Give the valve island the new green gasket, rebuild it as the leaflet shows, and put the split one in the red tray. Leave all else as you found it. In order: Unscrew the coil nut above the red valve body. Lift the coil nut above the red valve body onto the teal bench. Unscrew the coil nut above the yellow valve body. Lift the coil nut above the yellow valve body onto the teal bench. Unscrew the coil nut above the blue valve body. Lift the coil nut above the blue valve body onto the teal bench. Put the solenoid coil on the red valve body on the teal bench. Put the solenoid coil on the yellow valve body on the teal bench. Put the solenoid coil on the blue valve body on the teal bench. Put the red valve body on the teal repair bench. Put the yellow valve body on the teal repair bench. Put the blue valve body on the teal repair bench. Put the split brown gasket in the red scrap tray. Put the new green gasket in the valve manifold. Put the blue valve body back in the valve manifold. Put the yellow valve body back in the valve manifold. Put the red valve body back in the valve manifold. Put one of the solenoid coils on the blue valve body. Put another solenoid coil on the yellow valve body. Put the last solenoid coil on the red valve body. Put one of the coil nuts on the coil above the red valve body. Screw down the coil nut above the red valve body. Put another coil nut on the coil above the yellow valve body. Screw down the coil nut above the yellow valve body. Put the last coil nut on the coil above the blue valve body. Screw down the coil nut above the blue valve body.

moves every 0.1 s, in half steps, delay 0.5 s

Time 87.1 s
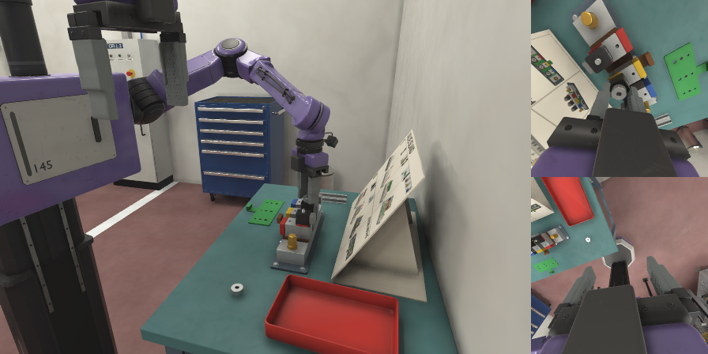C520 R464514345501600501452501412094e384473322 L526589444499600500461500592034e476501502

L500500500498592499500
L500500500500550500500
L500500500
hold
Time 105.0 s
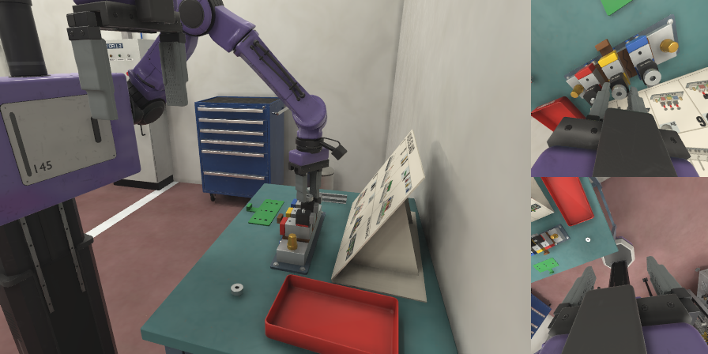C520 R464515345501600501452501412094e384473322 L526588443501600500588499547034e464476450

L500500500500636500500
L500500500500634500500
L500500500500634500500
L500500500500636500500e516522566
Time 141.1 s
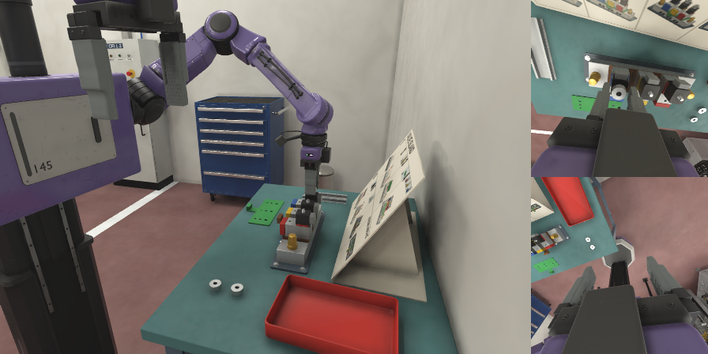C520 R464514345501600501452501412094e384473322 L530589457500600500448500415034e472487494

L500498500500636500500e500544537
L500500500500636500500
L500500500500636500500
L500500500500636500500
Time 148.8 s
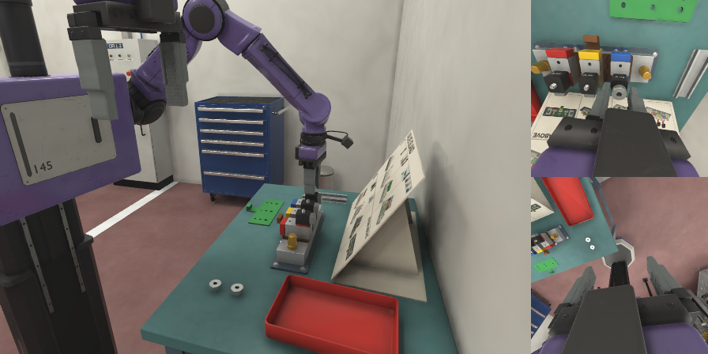C520 R464515345501600501452501412094e384473322 L531588457500600500544500590034e467478452

L500498500500636500500
L500498500500636500500
L500498500500636500500e507504568
L500500500500636500500
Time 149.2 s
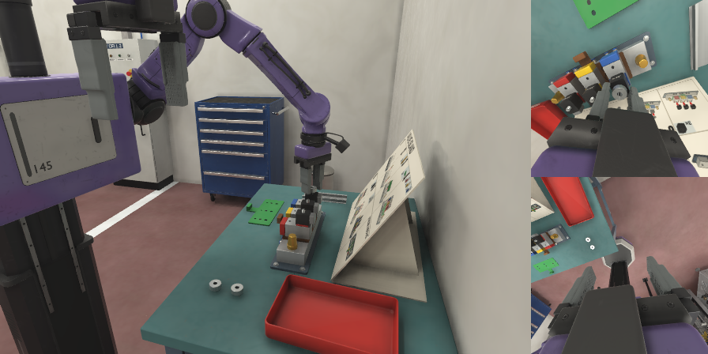C520 R464515345501600501452501412094e384473322 L531589457500600500586500552034e468478457

L500500500500636500500
L500500500500636500500
L500500500500636500500
L500500500500636500500e506526570
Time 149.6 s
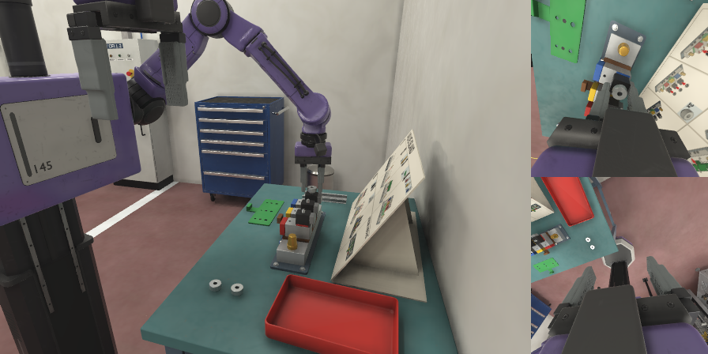C520 R464515345501600501452501412094e384473322 L530588457501600500594500466034e469477469

L500500500500636500500
L502500501500636500500
L502500501500636500500
L500500500500636500500e505538560
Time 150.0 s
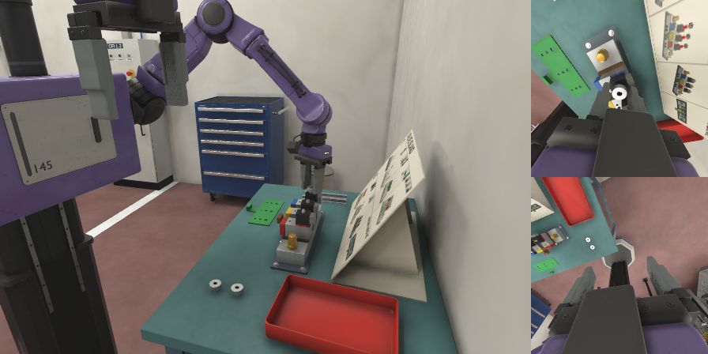C520 R464514345501600501452501412094e384473322 L530588457501600500551500414034e470478478

L500500500500636500500
L500500500500636500500
L500500500500636500500e504544550
L500500500500636500500
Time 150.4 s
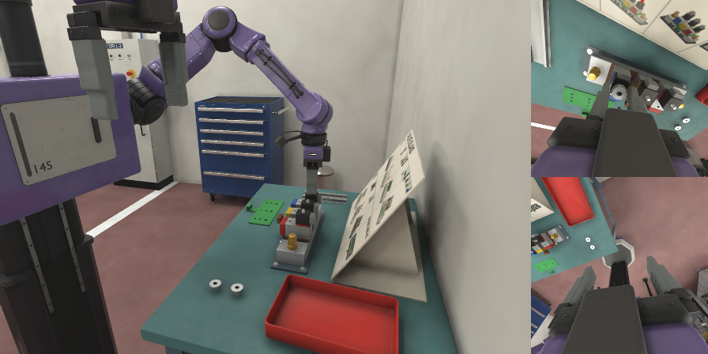C520 R464514345501600501452501412094e384473322 L530589457500600500466500406034e471484491

L500500500500636500500
L500498500500636500500e502544538
L500500500500636500500
L500500500500636500500
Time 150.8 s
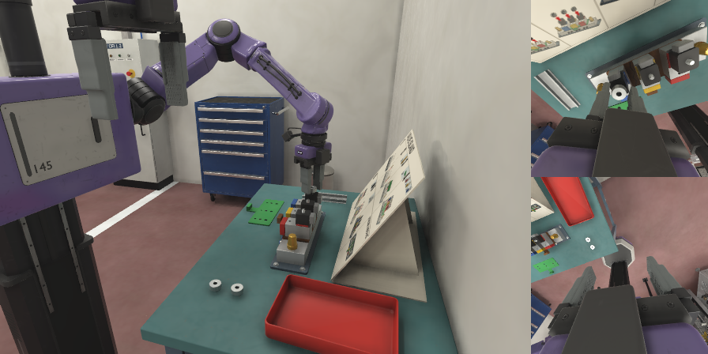C520 R464514345501600501452501412094e384473322 L530589458500600500414499449034e472489498

L500500500498636499500
L500500500498636499500e500538525
L498500499498636499500
L500500500500636500500
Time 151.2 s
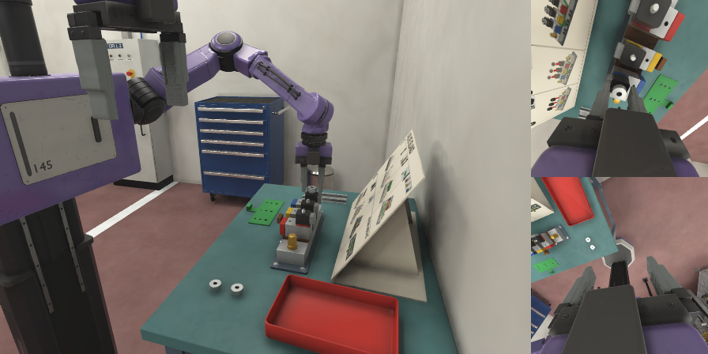C520 R464515345501600501452501412094e384473322 L530588458499600500406499534034e473498507

L500500500501636498500
L500500500500636500500
L498500499500636500500e498528515
L500500500500636500500
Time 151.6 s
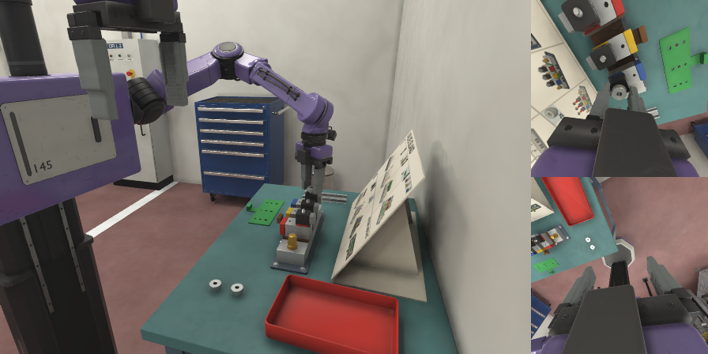C520 R464514345501600501452501412094e384473322 L531588458499600500458500591034e473504511

L500500500500612500500
L499500502500572500500
hold
hold
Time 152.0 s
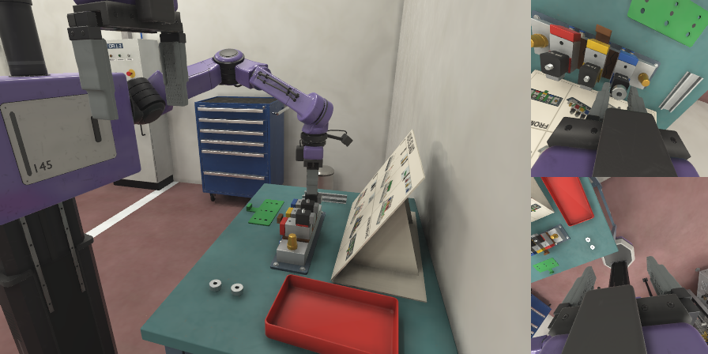C520 R464515345501600501452501412094e384473322 L531588457500600501525500597034e473507512

hold
hold
L500500500500498500493
hold
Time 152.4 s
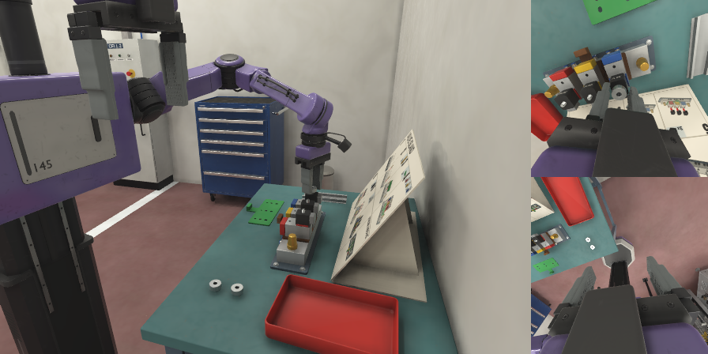C520 R464515345501600501452501412094e384473322 L531589457500600501575500566034e473511514

L500498500500500500493
hold
L500498500500500500493
hold
hold
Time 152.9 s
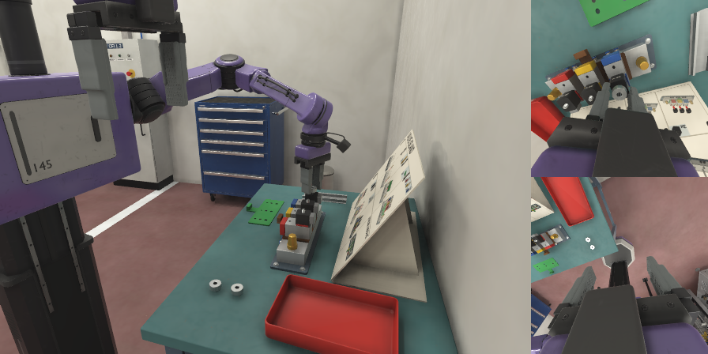C520 R464515345501600501452501412094e384473322 L531589457500600501576500565027e473511514

hold
hold
hold
hold
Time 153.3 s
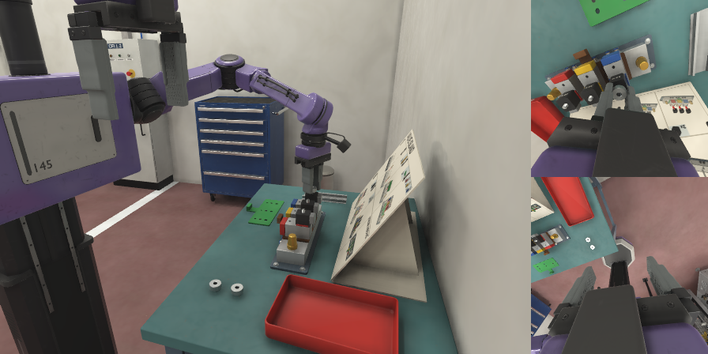C520 R464515345501600501452501412094e384473322 L531589457500600501576500566025e473511514

hold
L498492499500484500500
L499490497500464500500
L499488497500428500500
L499488497498394499500
L499488497499372497500e497482494
L500490500501362498500
L500490500501358498500
L500490500501358498500
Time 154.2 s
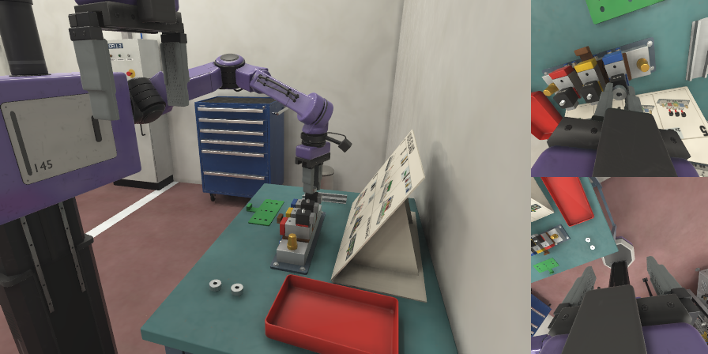C520 R464515345501600501452501412094e384473322 L531589457499600501567500574025e473510514

L500490500501358498500e499468486
L500490500500358500500
L500490500500358500500
L500490500500358500500
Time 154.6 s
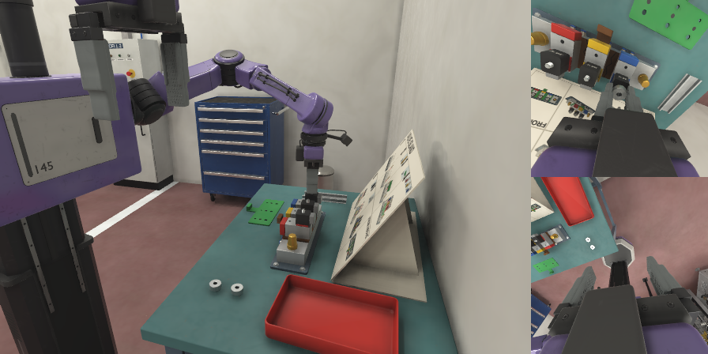C520 R464515345500600501452501412094e384473322 L531589457499600500502500600025e473508513

L500490500502358501500e499456469
L500490500502358501500
L500490500502356501500
L500490500503356499500e495452456
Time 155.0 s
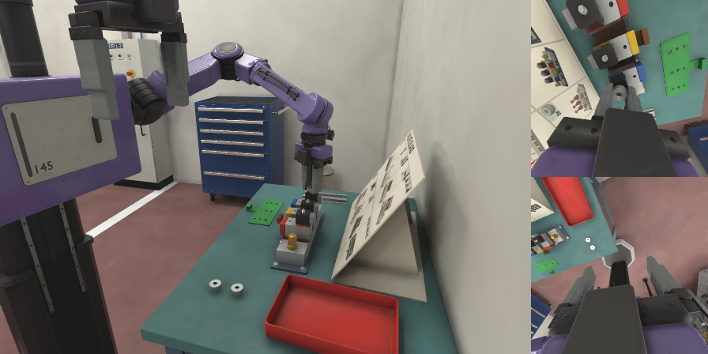C520 R464515345501600501452501412094e384473322 L531589458499600500429500570025e473503510

L500490500501356498500
L498490499501358498500
L498490499500358500500
L497490501500358500500e494458442
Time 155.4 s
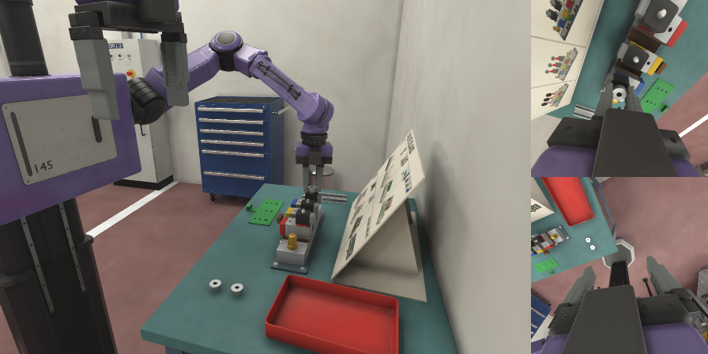C520 R464515345501600501452501412094e384473322 L530588457499600499401499486025e472494503

L497490501500358500500
L497490501500358500500
L497490501502358501500e492468436
L497490501502358501500
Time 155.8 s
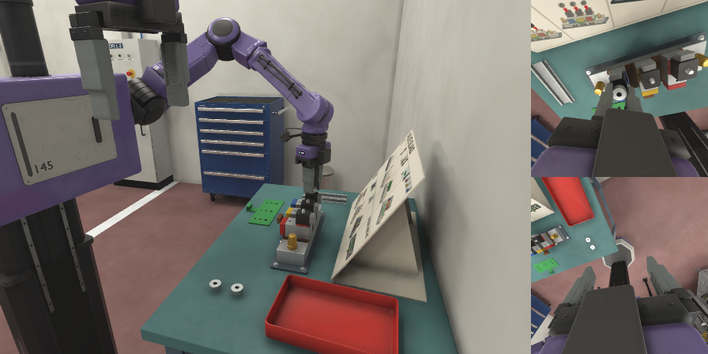C520 R464515345501600501452501412094e384473322 L530588457500600499435499424025e472488497

L497490501502358501500
L497490501501358498500
L498490499501358498500e489484434
L498490499501358498500
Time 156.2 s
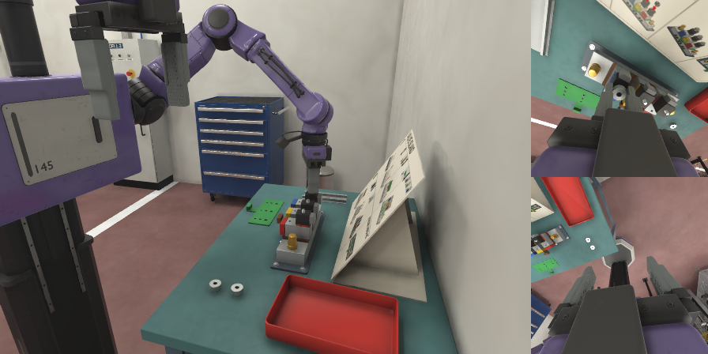C520 R464515345501600501452501412094e384473322 L530588457500600499511499401025e471482487

L498490499500358500500
L498492499502360501500
L497502501502360501500
L501504503502358501500
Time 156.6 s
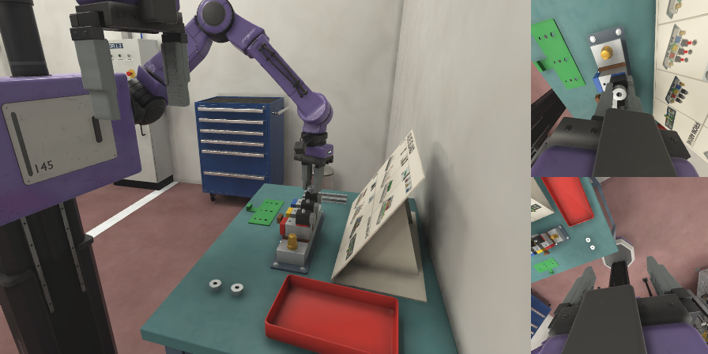C520 R464515345501600501452501412094e384473322 L531588457500600500580500440025e470478476

L501502503500358500500e495506444
L501502503500366500500
L499500502500404500500
L498500499500448500500
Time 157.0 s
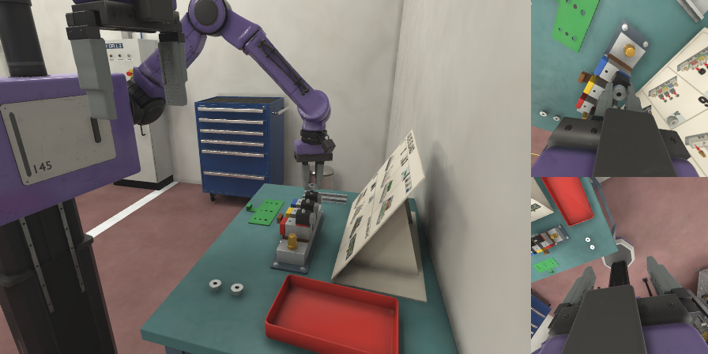C520 R463514345501600501452501412094e384473322 L531587457500600500598500518025e468476465

hold
L500500500
hold
hold
